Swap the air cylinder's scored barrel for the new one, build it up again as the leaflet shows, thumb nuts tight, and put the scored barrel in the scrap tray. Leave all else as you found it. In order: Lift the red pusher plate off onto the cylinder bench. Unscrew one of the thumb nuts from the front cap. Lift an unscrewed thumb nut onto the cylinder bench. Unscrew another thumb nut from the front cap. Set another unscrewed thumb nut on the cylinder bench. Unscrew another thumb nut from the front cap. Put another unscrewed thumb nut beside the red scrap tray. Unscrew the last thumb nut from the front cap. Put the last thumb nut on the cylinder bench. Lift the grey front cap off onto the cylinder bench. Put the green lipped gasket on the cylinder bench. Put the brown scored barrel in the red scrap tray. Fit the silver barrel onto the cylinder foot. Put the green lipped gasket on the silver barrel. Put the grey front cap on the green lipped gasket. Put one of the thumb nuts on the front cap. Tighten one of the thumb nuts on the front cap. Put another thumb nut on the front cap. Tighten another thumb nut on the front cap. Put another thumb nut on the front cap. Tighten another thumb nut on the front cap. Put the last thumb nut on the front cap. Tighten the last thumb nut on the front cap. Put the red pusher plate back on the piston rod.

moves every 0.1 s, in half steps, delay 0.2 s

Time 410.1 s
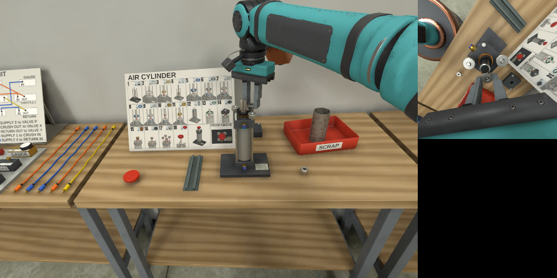C534 R525581410500600500440500580022

R500498496500634500490
R499498497500556500500
R500498500500466500510
R499498502500396500506
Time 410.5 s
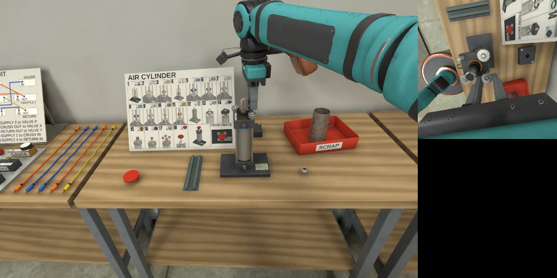C534 R525581409500600500515500599022

R498498503500362500500
R499498502500352500500
R499498502500350500500
R499498502502352501500
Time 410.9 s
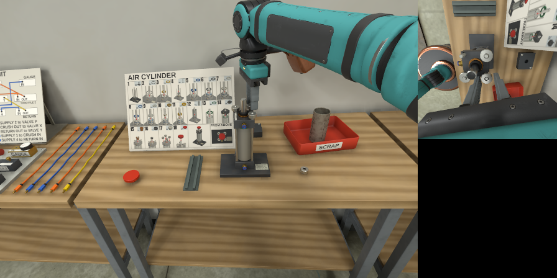C534 R525582409500600500465500594028

R497496501502352501500
R496496500502352501500
R497496498502366501497
R499498497502444501500
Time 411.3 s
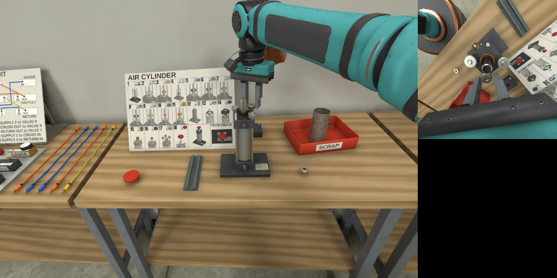C534 R525581410500600500407500537028

R504498498500532500490
R504498498500604500500
R504498498500636500500
R505498496500648500500
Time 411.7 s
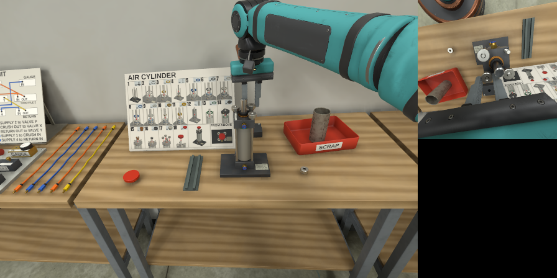C534 R524581410500600500401500512023

R505498496500650500494
R503498495500652500500
R501498494500650500500
R501498494500650500500
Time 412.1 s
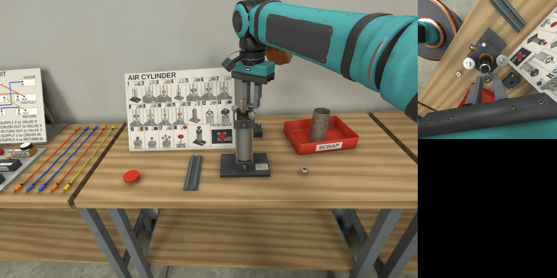C534 R525581410500600500440500580022

R500498496500634500490
R499498497500558500500
R500498500500468500510
R499498502500396500506
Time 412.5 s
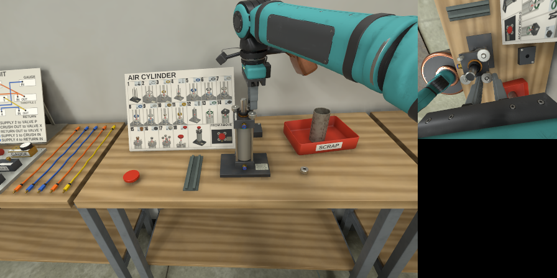C534 R525581409500600500514500599022

R498498503500364500500
R499498502500354500500
R499498502500352500500
R499498502502350501500
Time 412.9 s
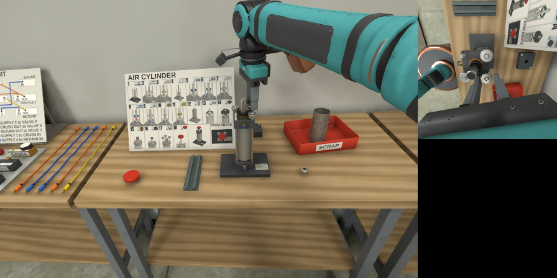C534 R525582409500600500465500594028

R497496501502350501500
R496496500502350501500
R497498498500366500497
R499498497500444500500
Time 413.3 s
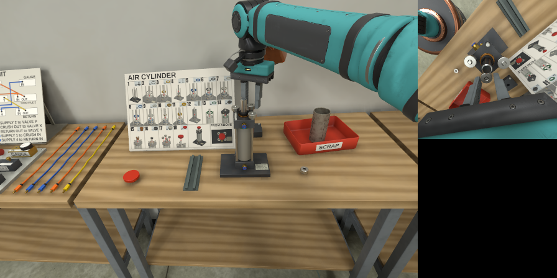C534 R524581410500600500407500537028

R504498498500534500493
R504498498502604501500
R504498498502636501500
R505498496502646501500
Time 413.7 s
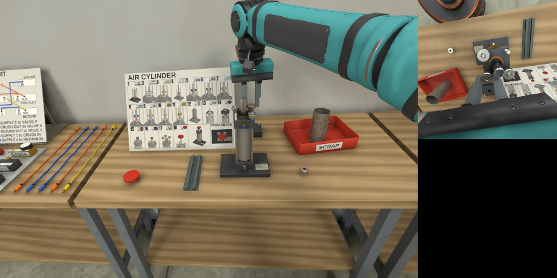C534 R524581410501600500401501512023

R503498495500650500494
R503498495500650500500
R501498494500650500500
R501498494499650502500
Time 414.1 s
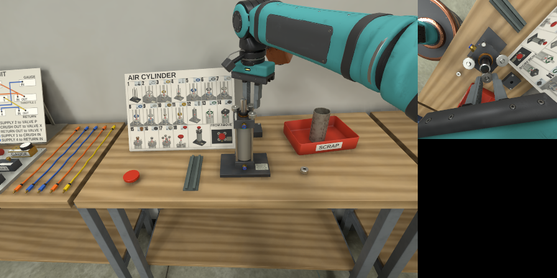C534 R525581410500600500440500580022

R499498495499634502490
R499498497499556502500
R500498500500466500510
R499498502500396500506
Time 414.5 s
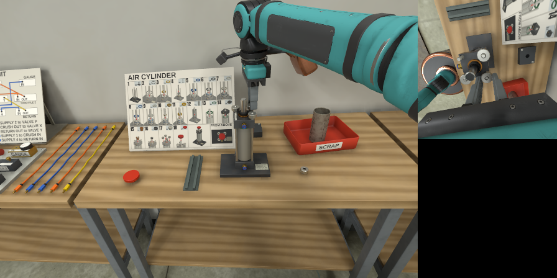C534 R525582409500600500515500599022

R498498503500364500500
R498496503500354500500
R499496502500352500500
R497498501500350500500
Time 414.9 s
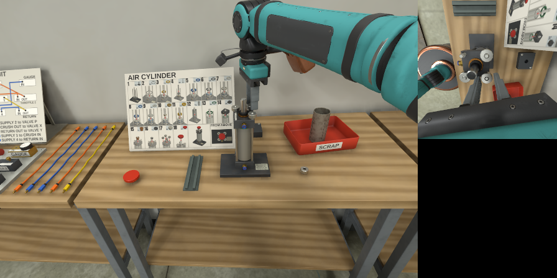C534 R525582409500600500465500594028

R497498501502358501500
R498498499502396501500
hold
hold
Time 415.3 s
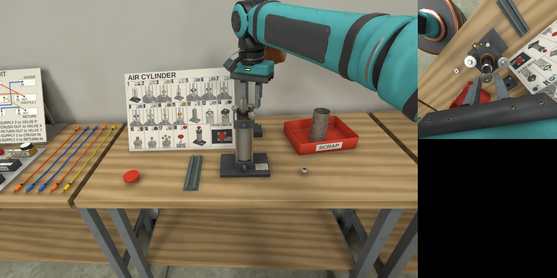C534 R524582410500600500408501539028

hold
hold
hold
R498498499500454500500
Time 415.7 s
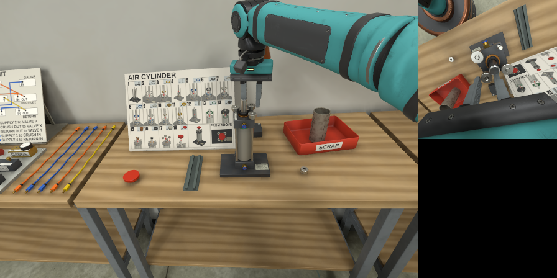C534 R524581410500600500403500524028

R498498499500422500497
R499498497500462500500
R504498498500538500493
R504498498499606502500
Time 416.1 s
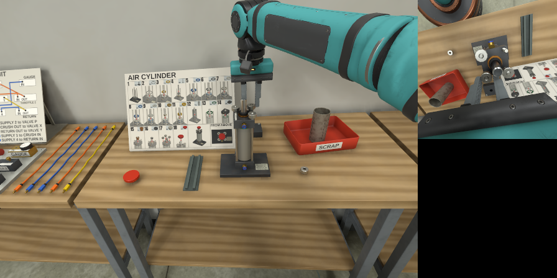C534 R524581410500600500400500497025

R505498496499638502500
R505498496500648500500
R503498495500650500494
R503498495500648500500
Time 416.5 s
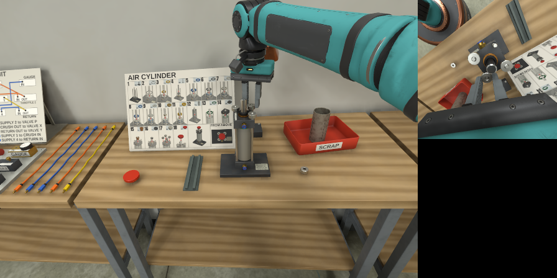C534 R525582410500600500418500558023

R501498494500648500500
R501498494500648500500
R499496495500634500490
R499496497500556500500
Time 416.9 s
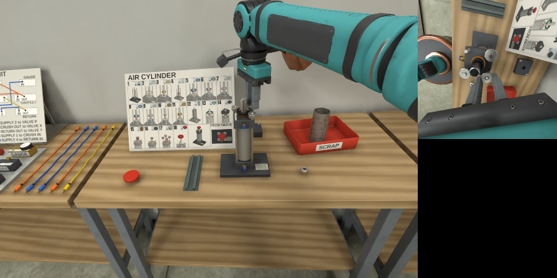C534 R525582409500600500488500599022

R500496500500466500510
R499496502500396500506
R498498503500364500500
R499498502500354500500
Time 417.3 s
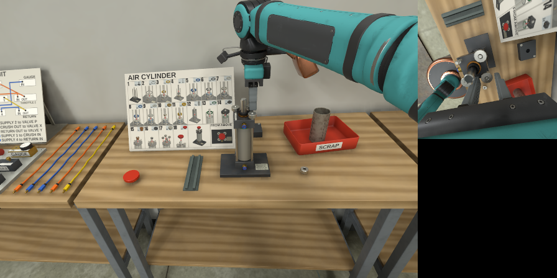C534 R525581409500600500495500600028

R499498502500350500500
R497498501500350500500
R497498501502350501500
R496498500502352501500
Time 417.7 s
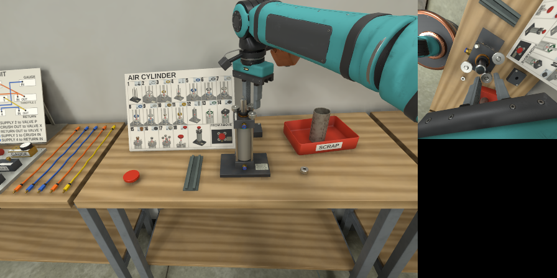C534 R525581410500600499423501564028

R498498499502366501497
R499498497502444501500
R503498499500534500493
R504498498500604500500
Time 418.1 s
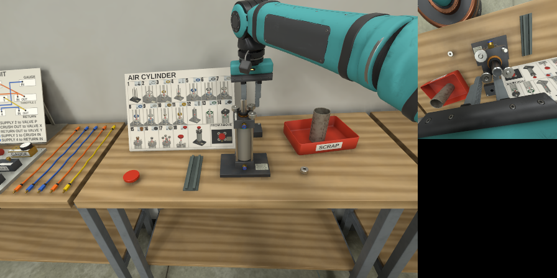C534 R524582410500600500400500497025

R504498498500636500500
R505498496500648500500
R503498495500650500494
R503498495500652500500
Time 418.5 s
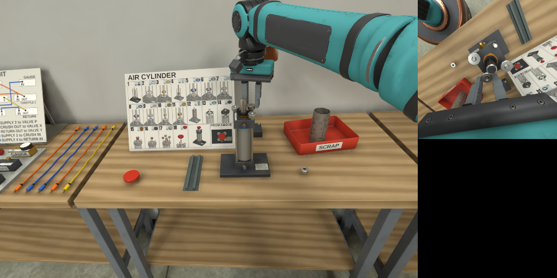C534 R525582410500600500418500557023

R501498494500650500500
R501498494500650500500
R499498495500636500490
R499496497500558500500
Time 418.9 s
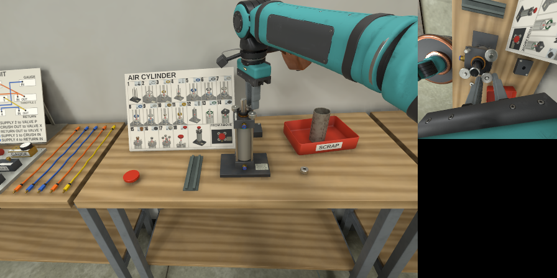C534 R525582409500600500487500599022

R500496500500468500510
R499496502500396500506
R498498503500364500500
R499498502500354500500
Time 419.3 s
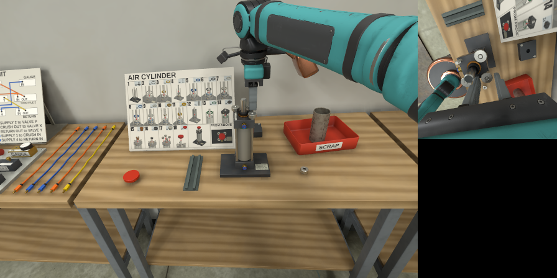C534 R525581409500600500494500600028

R499498502502352501500
R499498502502352501500
R497498501502350501500
R496498500502350501500
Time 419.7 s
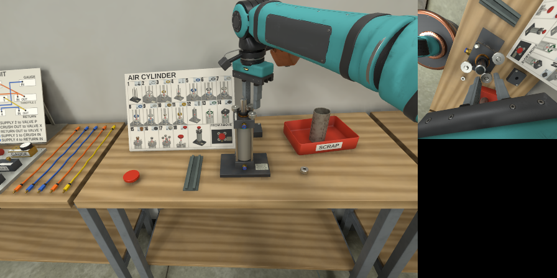C534 R525581410500600500423500564028

R497498498500366500497
R499498497500444500500
R504498498500534500492
R504498498502604501500
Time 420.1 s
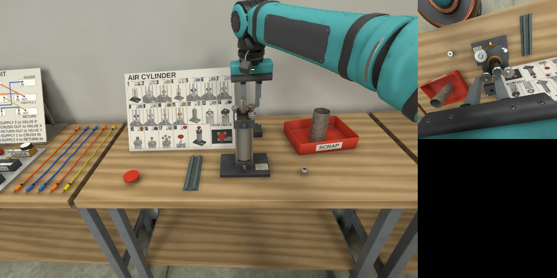C534 R524582410501600500400501498025

R504498498502638501500
R505498496500648500500
R503498495500650500494
R503498495500650500500
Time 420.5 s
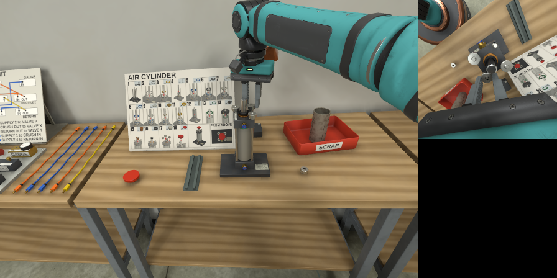C534 R525582410500600500418500558023

R501498494500648500500
R501498494500650500500
R500498496500634500490
R499498497500558500500
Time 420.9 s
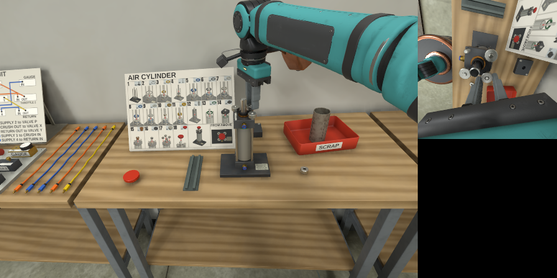C534 R525582409500600500488500599022

R500498500500468500510
R499498502500396500506
R498498503500362500500
R499496502500352500500
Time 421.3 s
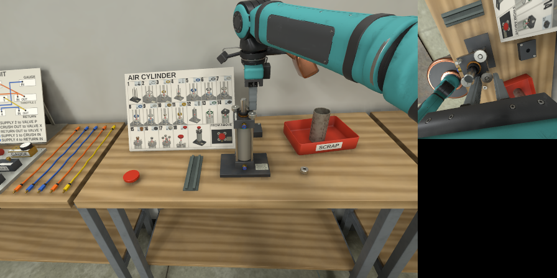C534 R525582409500600500495500600029

R499496502500352500500
R499498502502352501500
R497498501502350501500
R496498500502350501500
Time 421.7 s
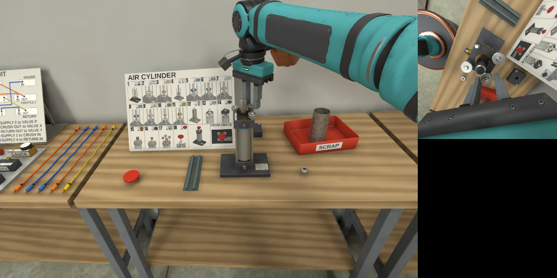C534 R525581410500600500423501564028

R497498498500366500497
R499498497500444500500
R504498498500534500493
R505498499502604501500
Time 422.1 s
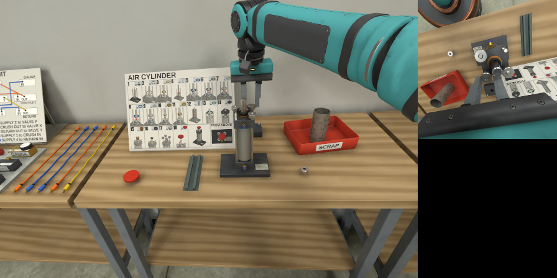C534 R524582410501600500400501498025

R504498498502638501500
R505498496500648500500
R503498495500650500494
R503498495500648500500
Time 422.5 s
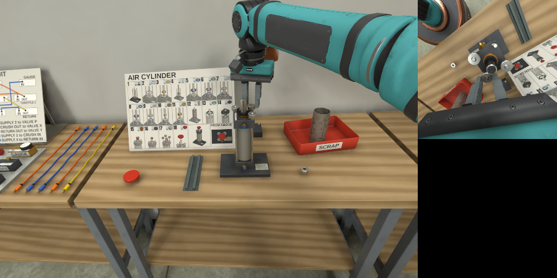C534 R525582410500600500418500558023

R501498494500648500500
R501498494500648500500
R500498496500634500490
R499498497500556500500
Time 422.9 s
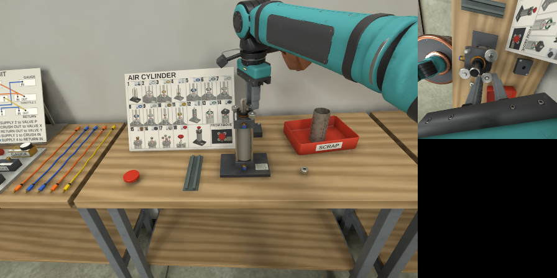C534 R525582409500600500488500599022

R500496500500468500510
R499498502500396500506
R499498502500364500500
R499498502500352500500
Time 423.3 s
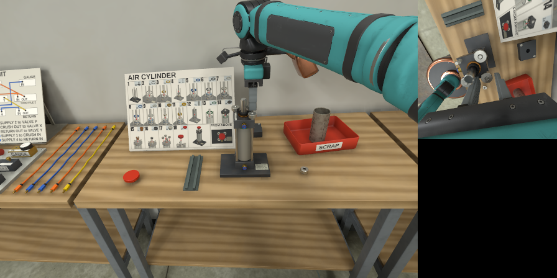C534 R525582409500600500495500600030

R499498502500350500500
R499498502500350500500
R497498501502358501500
R498496499502398501500
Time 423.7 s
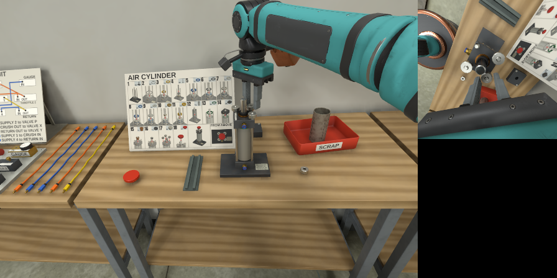C534 R525582410500600500423501564028

R498496499502442501500
hold
R501498498
hold
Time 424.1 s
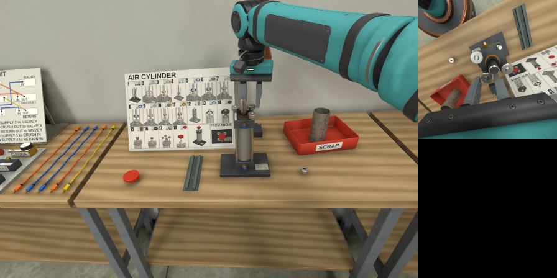C534 R524581410500600500403500523028

hold
R499498497500456500500
R498498499500424500497
R499498497500462500500
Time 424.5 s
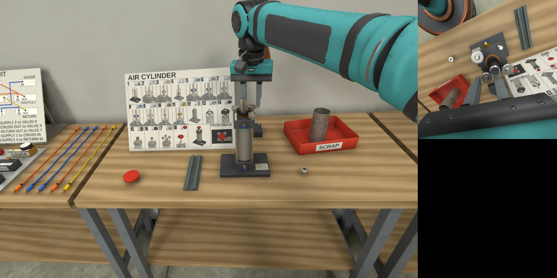C534 R524582410500600500402500519028

R503498499500538500493
R504498498500606500500
R504498498500638500500
R505498496500648500500
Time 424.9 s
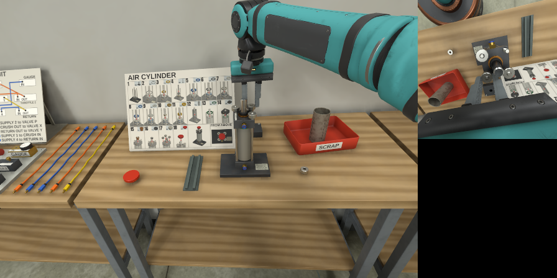C534 R525582410500600500402500520023

R503498495500650500494
R503498495500650500500
R501498494500650500500
R501498494500650500500
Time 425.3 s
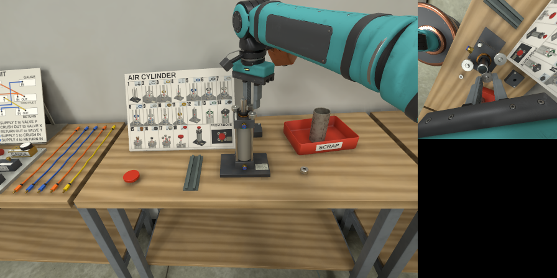C534 R525582409500600500448500586022

R499498495500634500490
R499498497500558500500
R500498500500468500510
R499498502500398500506
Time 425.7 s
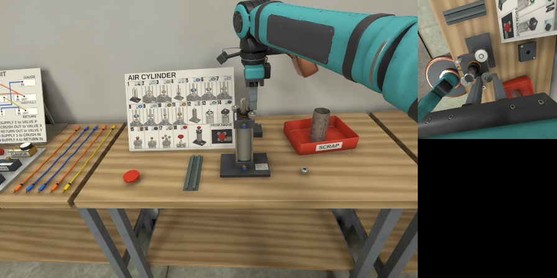C534 R525582409500600500517500599022

R498498503500364500500
R499496502502354501500
R499496502502350501500
R499498502502350501500
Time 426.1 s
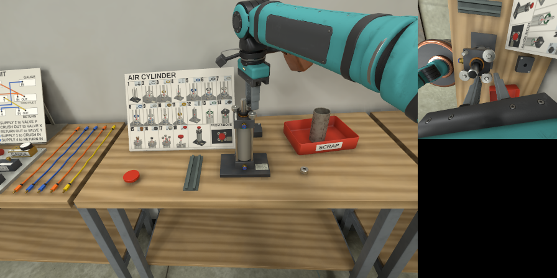C534 R525582410500600500456501590028

R497498501500350500500
R496498500500352500500
R497498498502366501497
R499498497502444501500
